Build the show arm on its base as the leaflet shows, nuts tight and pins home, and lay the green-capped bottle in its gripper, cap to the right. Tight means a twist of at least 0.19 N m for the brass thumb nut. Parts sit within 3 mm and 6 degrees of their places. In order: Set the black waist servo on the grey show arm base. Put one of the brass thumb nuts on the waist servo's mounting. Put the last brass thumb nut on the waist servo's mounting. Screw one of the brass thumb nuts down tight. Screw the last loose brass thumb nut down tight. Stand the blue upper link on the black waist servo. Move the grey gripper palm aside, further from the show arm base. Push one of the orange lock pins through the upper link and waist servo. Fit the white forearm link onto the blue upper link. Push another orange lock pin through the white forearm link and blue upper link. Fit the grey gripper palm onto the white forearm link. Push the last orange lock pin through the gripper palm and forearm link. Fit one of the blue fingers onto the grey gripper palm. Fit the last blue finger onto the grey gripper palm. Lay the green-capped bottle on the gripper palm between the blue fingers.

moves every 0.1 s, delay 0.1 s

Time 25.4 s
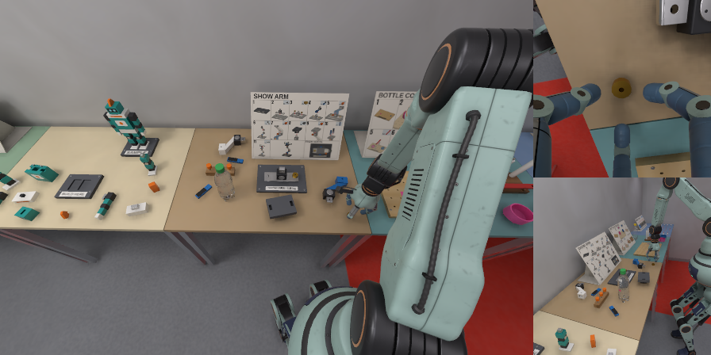C554 R586680340500600500566500575048t500468647i528516647m472516647e570535316

R500509500t500505500i495497500m505497500
R501518499
R501520499t500505500i495497500m505497500
R501518500t500505500i495497500m505497500
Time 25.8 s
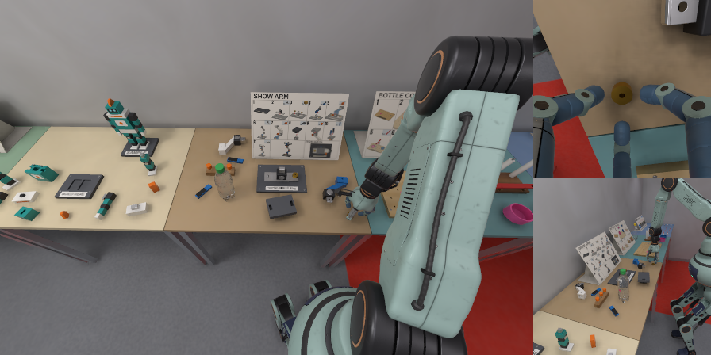C554 R586685340500600500566500575039t500472647i524514647m476514647e571538318

R500515500t500505500i495497500m505497500
R500511500t500505500i495497500m505497500
R500505500t500505500i495497500m505497500
Rt500505500i495497500m505497500
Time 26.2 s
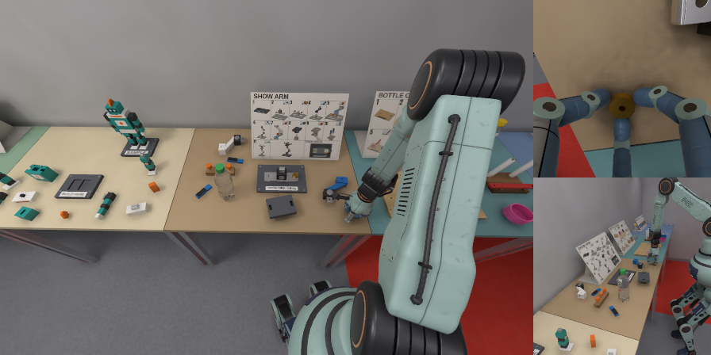C554 R586690340500600500566500575027t500478647i519510647m482510647e572544322

R500501500t500505500i495498500m505497500
Rt500499500i499500500m503499500
Rt500505498i493496497m507497497
Rt500510495i488493493m512493493
Rt500513494i483491491m516491491
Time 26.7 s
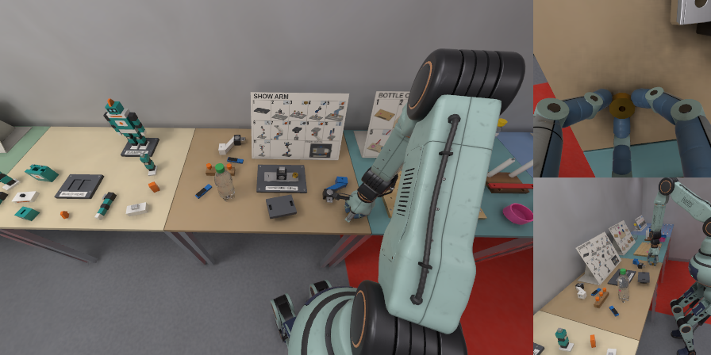C554 R586690340500600500566500575022t500480647i517509647m485509647e572544322

Ri484491491m515492491
hold
hold
hold
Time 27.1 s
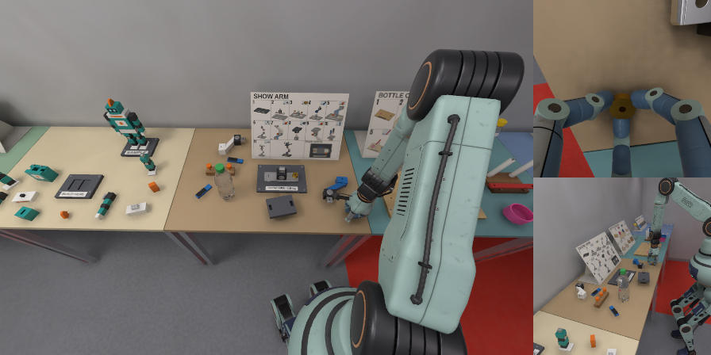C554 R586690340500600500566500575019t500482646i516509647m486508646e572544322

R496489504500498501500
R490477509501495502500
R479474517502490503500
R469477524501485503500
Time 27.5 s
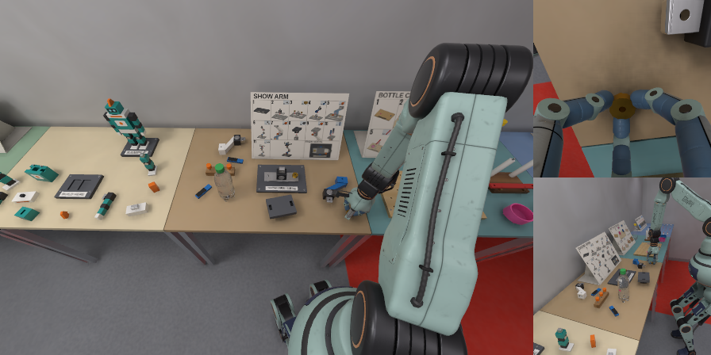C555 R584686342498600501564500577019t500482646i516509647m486507646e570540320

R463480526501482503500
R461482524501481503500
R461482522501481503500
R462482520500482503500
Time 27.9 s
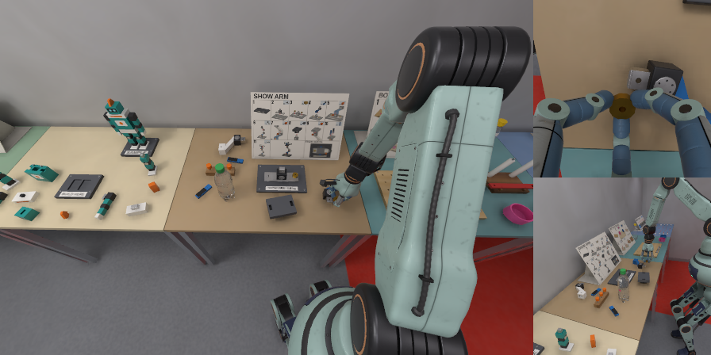C555 R569677352494600502542501591019t500482646i516509647m486507646e561535317

R461482518500481502500i485490491m515494492
R460481516500481501500
R461480513500481501500
R461479511500481501500
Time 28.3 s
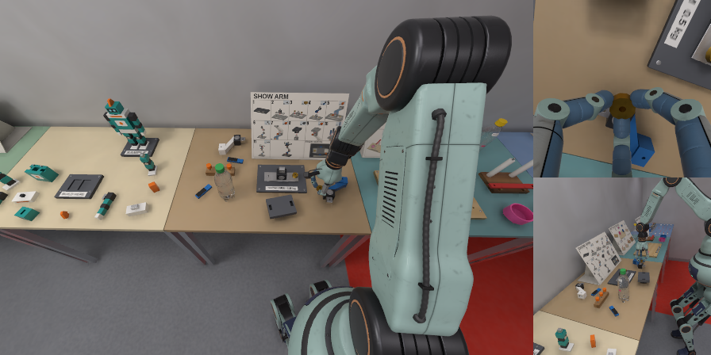C555 R552669360492600500515502599019t500482646i516508647m486508646e551532315

R461478510500481500500
R460478509500481499500
R460482511500481499500
R460488516501482499500
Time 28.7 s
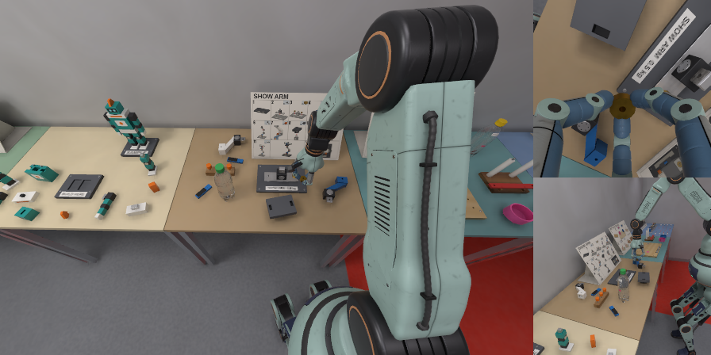C554 R534659364493600497486502599019t500482646i516508647m486508646e543529311

R462503524501485499500
R464518530500487499500
R467528532500489498500
R469532531501490498500
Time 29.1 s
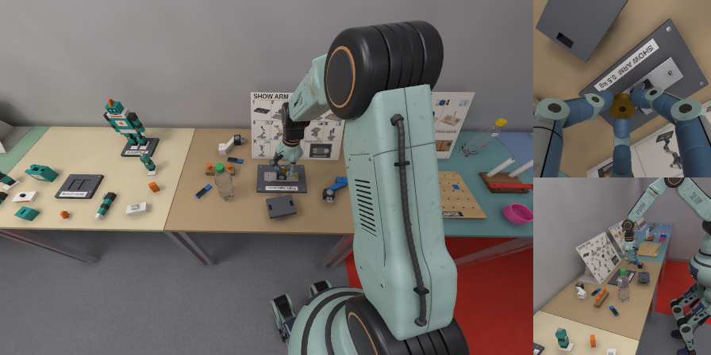C554 R520658372496600497465502594019t500482646i516508647m486508646e535536316

R472534525502491499500
R477535518502493499500
R485530511501496500500
R492523505501498500500
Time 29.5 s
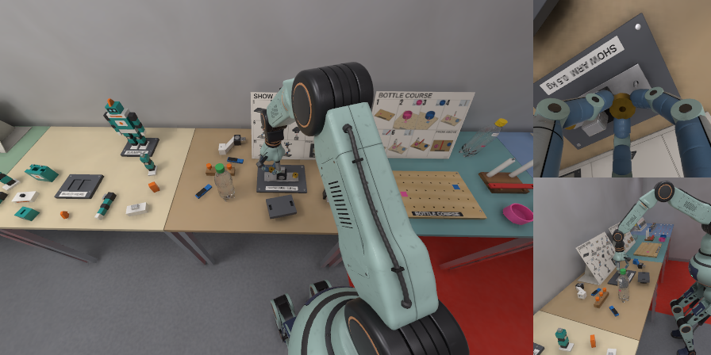C554 R505674384500600497451503587019t500482646i516508647m486508646e526552326

R498512502
hold
R500500500501500501500
hold
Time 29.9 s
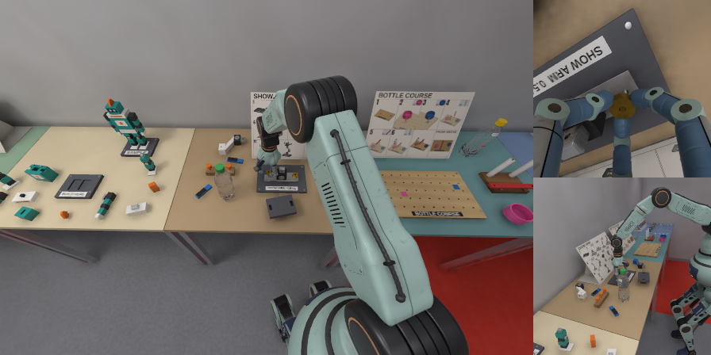C554 R503680386500600497449502586019t500482646i516508647m486508646e525558328

hold
Ri484491491m514494493
R500502501
R499504502499500501500
R498506502
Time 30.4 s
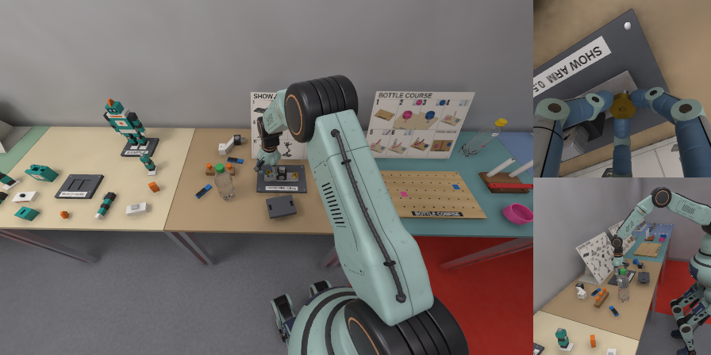C554 R503680386499600498449501586019t500482646i516509647m486508646e525558328

R499506501
R499506500
R500505500
R500505500
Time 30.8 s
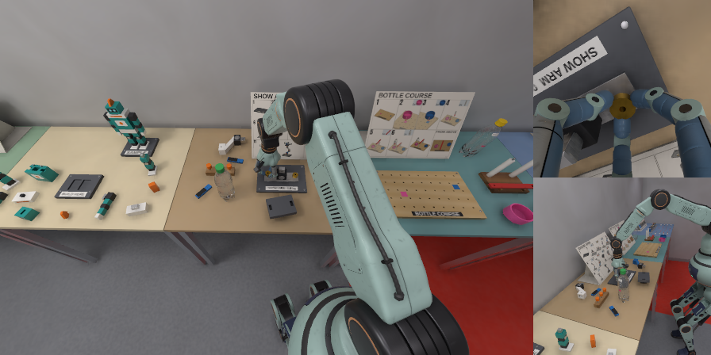C554 R503683386498600497449502586019t500482646i516509647m486508646e524560329

R500506500
R500506500
R499505500
R500500500
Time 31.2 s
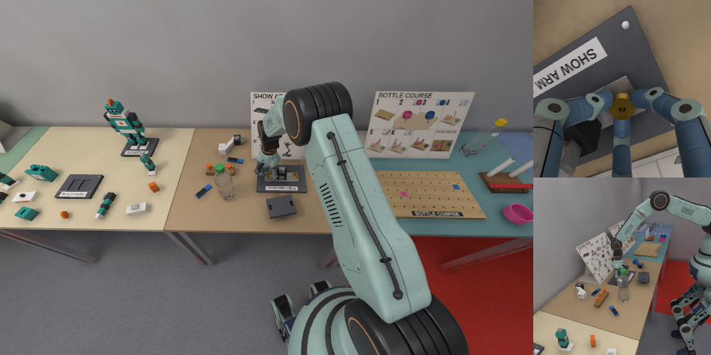C554 R503685386498600497449502586019t500482646i516508646m486508646e524561330

hold
hold
hold
hold
hold
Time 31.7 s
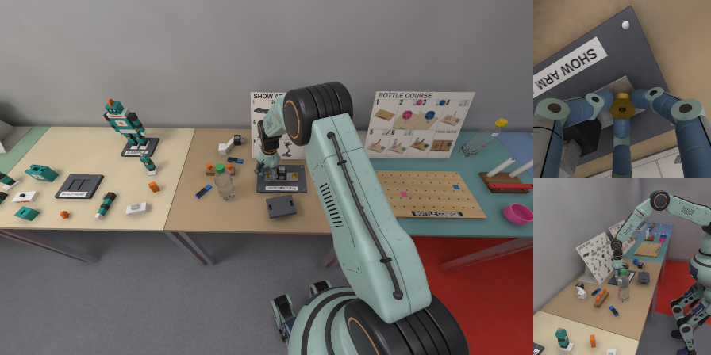C554 R503685386498600497449501586020t500481646i516509646m485508646e524561330

Rt501511495i485491492m513494494
R499501500t500505498i493496497m506497498
Rt500499500i501500500m500501500
Rt500498500i502501500m498501500
Rt500496500i504502500m497502500
Rt500492500i507505500m492505500
Rt500492500m491506500
Rt500496500m494504500
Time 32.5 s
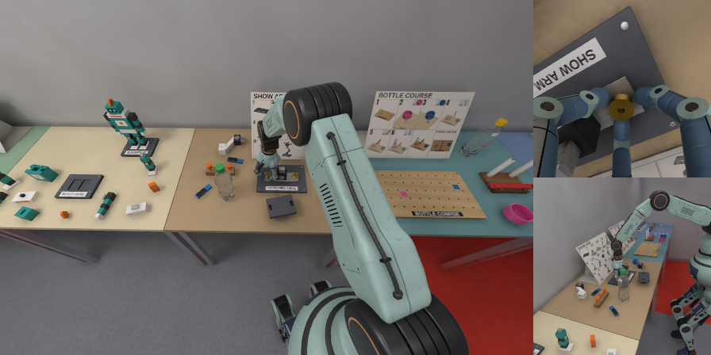C554 R503685386498600497449502586033t500474646i522512647m480511647e524561330

hold
hold
hold
R500493501
R500483501
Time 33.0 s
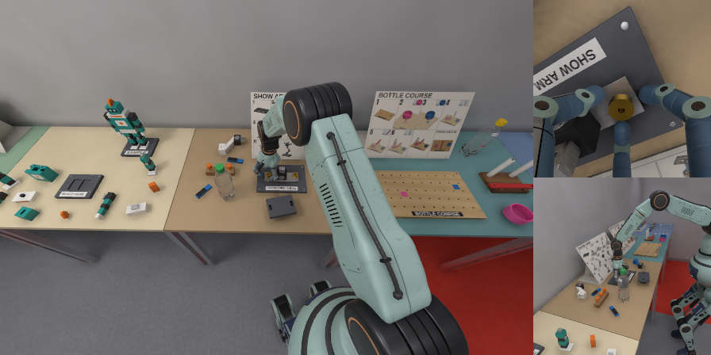C554 R503685386498600497449502586040t500472646i524514647m476514647e524561330

R501477500
R501478500
R500485501
R500493500
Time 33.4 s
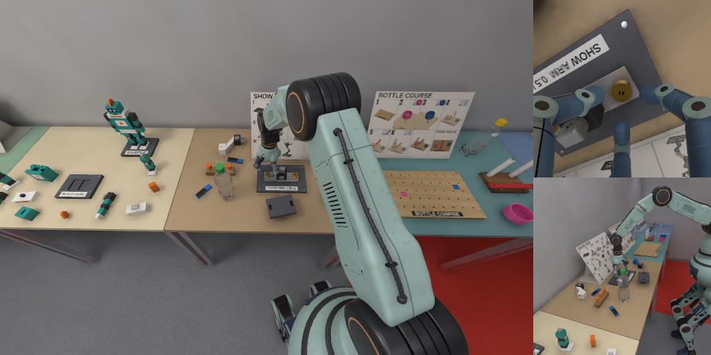C554 R503676387498600498449501586040t500472646i524514647m476514647e525556327

hold
R500500500
hold
Rt500505501i499500501m501500501
Rt500518501i495499503m504498503
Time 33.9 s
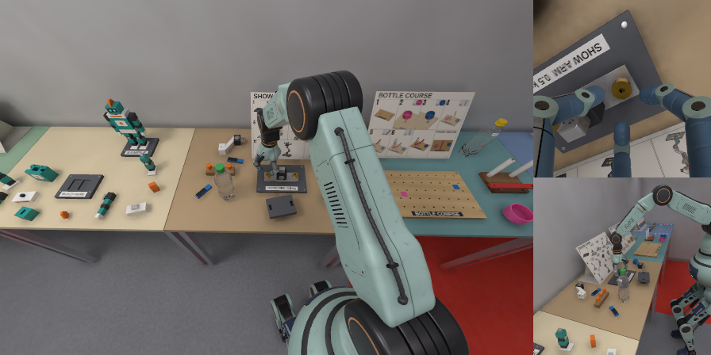C554 R503675386498600497449502586040t500472647i524514647m476514647e525555327

Rt500538497i492499506m506496506
Rt500551485i490498507m508495507
Rt500541483m507495505
Rt500522488i494498502
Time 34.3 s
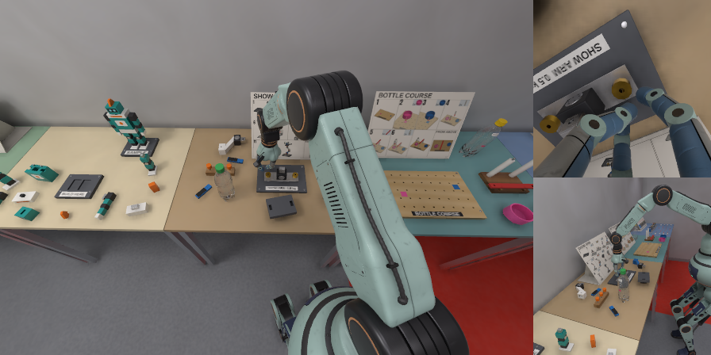C554 R503675387498600497449502586026t500518640i518514655m480511655e525555327

Rt500508495i495498500m504497500
Rt500502499i496498498m503498499
Rt500494504i494495491m506497491
Rt500479513i497495475m505498474
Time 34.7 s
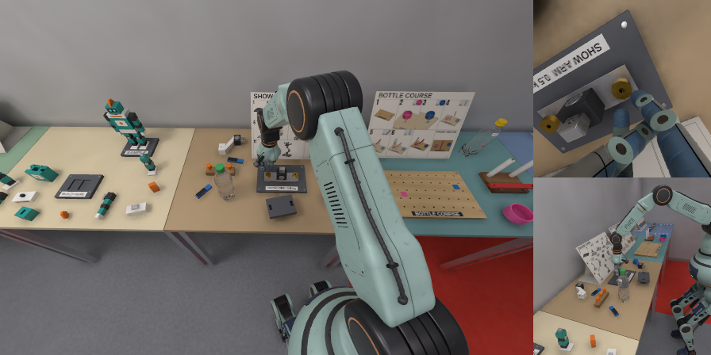C554 R503675387498600497449502586026t500531632i511511654m486507655e525555327

Rt500472514i505499460m497502460
Rt500480508i509502466m492505466
Rt500480509i505505478
Rt500490504i502503492m498503490
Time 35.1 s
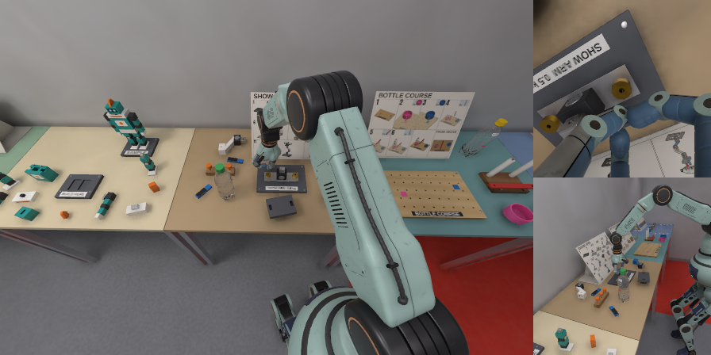C554 R503675387498600497449502586010t500507644i514507615m486507615e525555327

Rt500495501i503502497m498502497
Ri502501497m499501498
R501493500500498499500i501501497
R502482499500494498500
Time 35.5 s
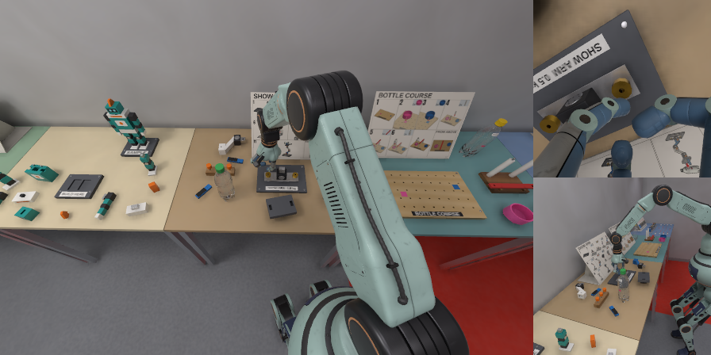C554 R503675387498600497449502586009t500501646i516509610m484509609e525555327

R504474498501487495500
R508473496502479492500
R510474495502474490500
R511476496502472488500
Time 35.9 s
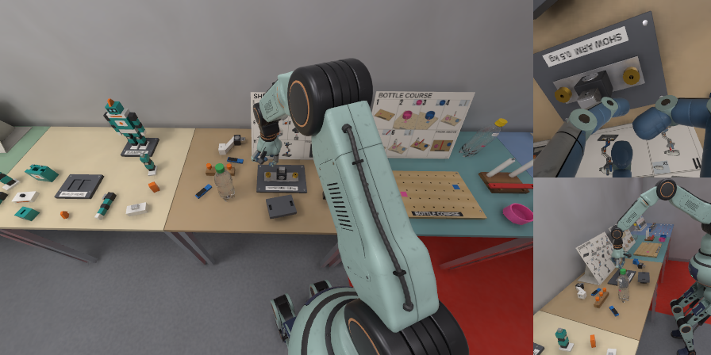C554 R506664385507600500430505572009t500500646i517510608m484509609e525548323

R509483497502473488500
R507492498502472488500
R505498500501472489500
R503500501501472489500
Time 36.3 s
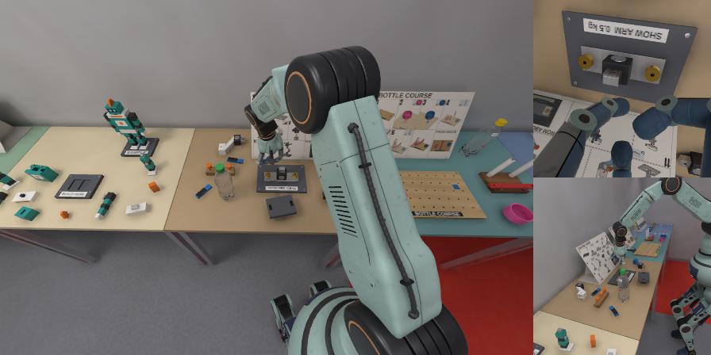C554 R510658385522597510409517537009t500500646i517510608m484509609e524542318

R501501501500472489500
R500500500500472489500
R498500500500472490500
R496500501499472490500
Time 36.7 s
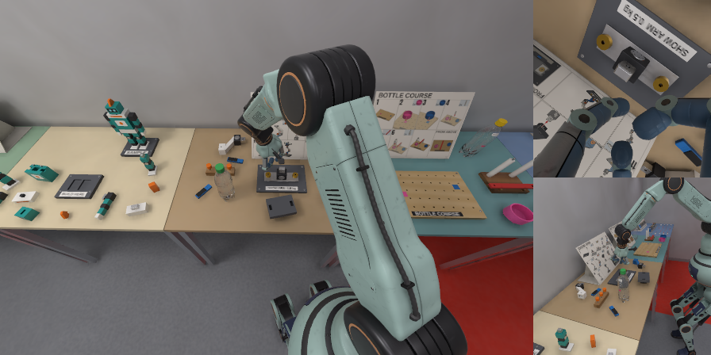C554 R511658385530593520405530502009t500500646i517510608m484509609e521541316

R495502502499472489500
R494505501499472489500
R492512501499472490500
R490521501499472490500
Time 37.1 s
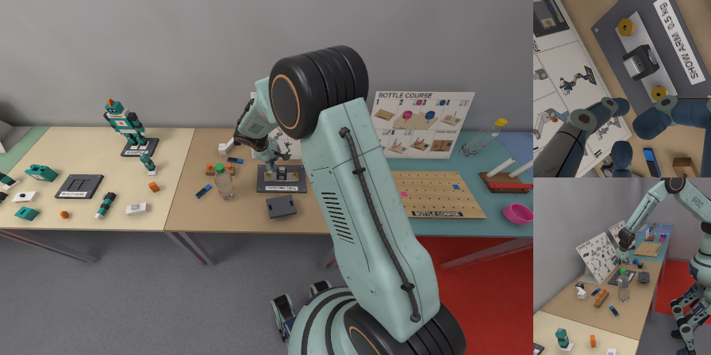C554 R508659386533588534421546459009t500500646i517510608m484509609e518541314

R488527500499473490500
R487529498499475491500
R489527497499480494500
R493523497499487497500
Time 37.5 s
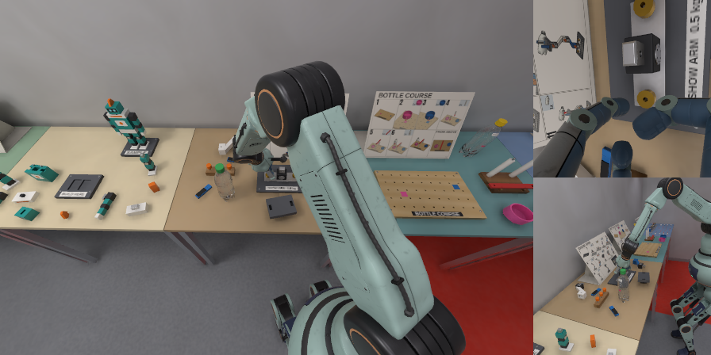C554 R503671386530584545450554432009t500500646i517510608m484509609e513547316

R497515498499494498500
R499507499500498499500
hold
hold
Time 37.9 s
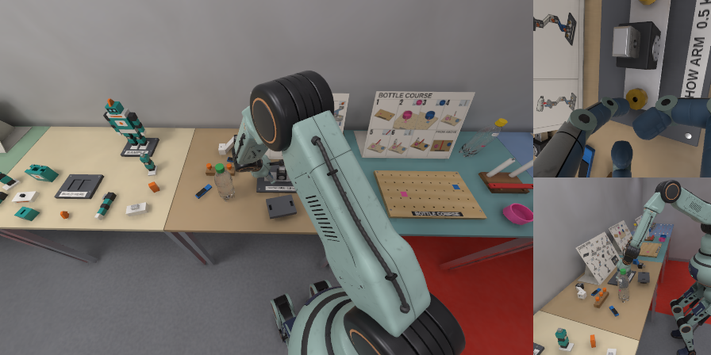C554 R502676385528584547457555428009t500500646i517510608m484509609e511551318

R500501498
R498508489
R497515480500499501500
R498518482
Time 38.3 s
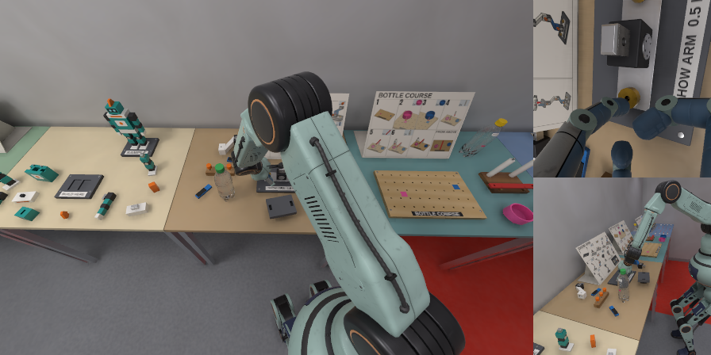C555 R501679382528584547457555428009t500500646i517510608m484509609e510551318

R500516491
R502512497
R501507502
R495502512
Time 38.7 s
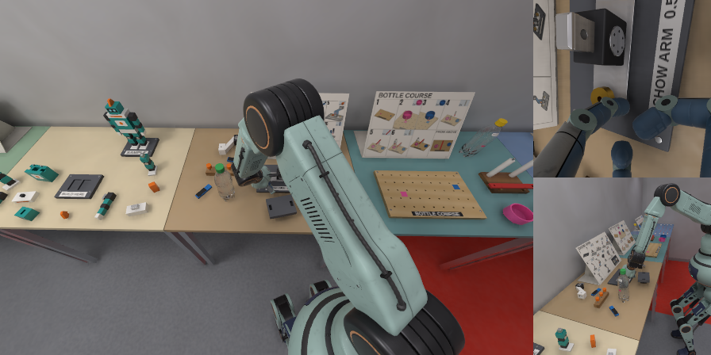C554 R501685378527584547458554428009t500500646i517510608m484509609e508554318

R490500521
R493500527
R501501528t500495503
R510501519
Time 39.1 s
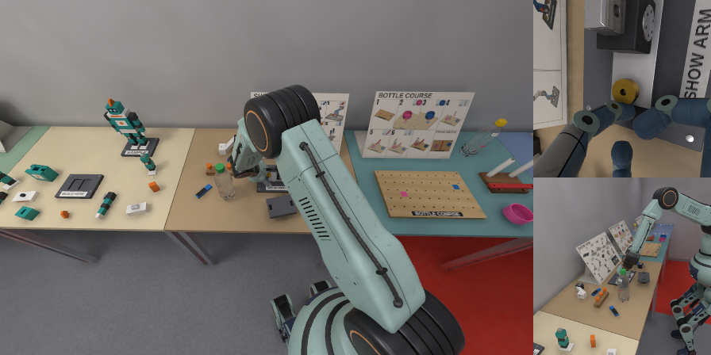C554 R498685387527584547457554428013t500506643i517510608m484509609e508558320

R515501507t500494504
R515500493t500498501
R512500482500500500500t500501500
R507499476
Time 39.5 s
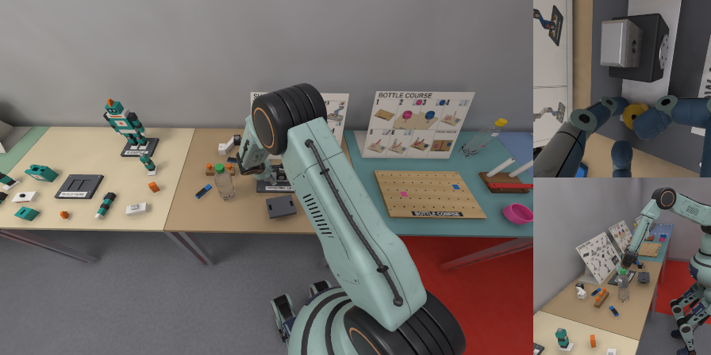C554 R504685388527584547457554428011t500497648i517510608m484509609e511558322

R500500474
R491500480
R484499492t500508496
R484500507t500505497
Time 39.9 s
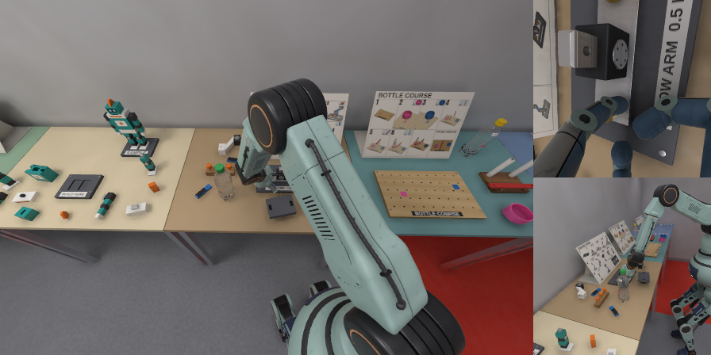C554 R504685380527584547457554428011t500498648i517510608m484509609e509555320

R485500519
R492501526
R500501527
R509501519t500495503
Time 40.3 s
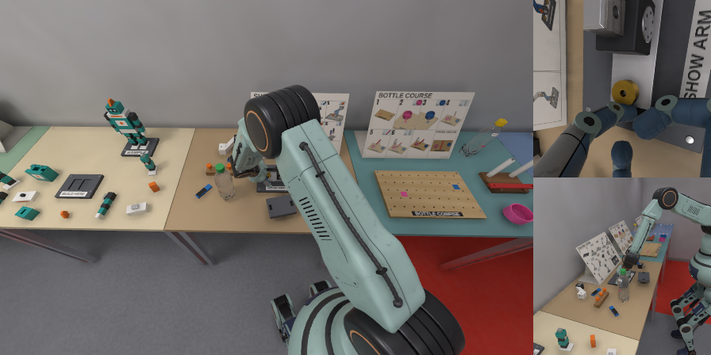C554 R499685387527584547457554428015t500508642i517510608m484509609e508558321

R514501508t500494503
R515500493t500494503
R513499482
R507500476
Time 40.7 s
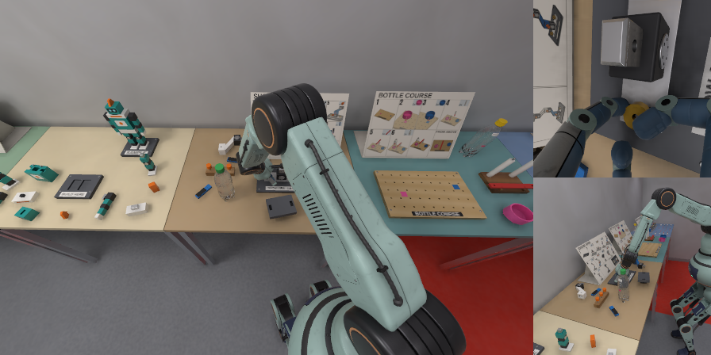C555 R504685388527584547457554428011t500497648i517510608m484509609e511558322

R500500474
R491500481t500505498
R484499492t500506497
R483500507t500506497
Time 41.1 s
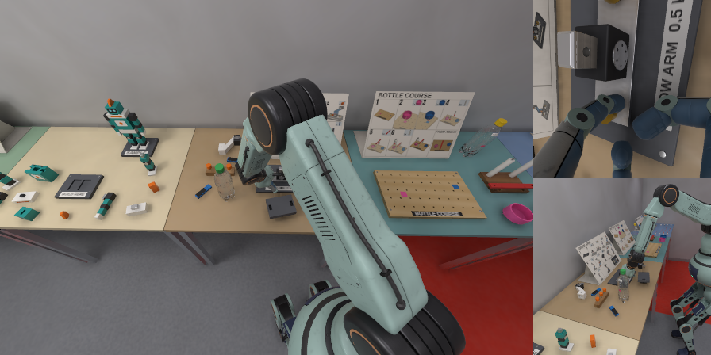C554 R504685380527584547457554428012t500496649i517510608m484509609e510555320

R484500520t500505497
R491501526t500501500
R500501527
R509501520
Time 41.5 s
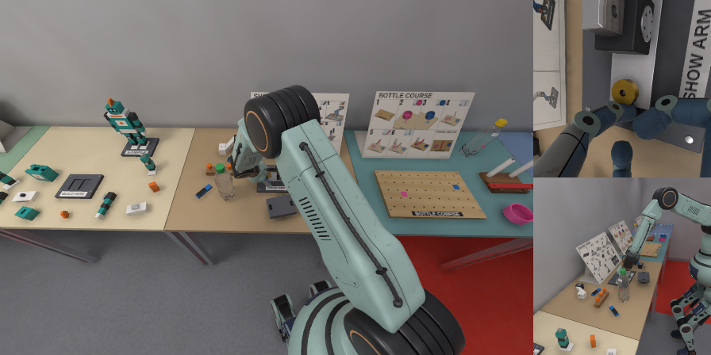C554 R499685387527584547457554428014t500508642i517510608m484509609e508558320

R515501509t500495504
R515500493t500496502
R512499481
R506500475t500499500
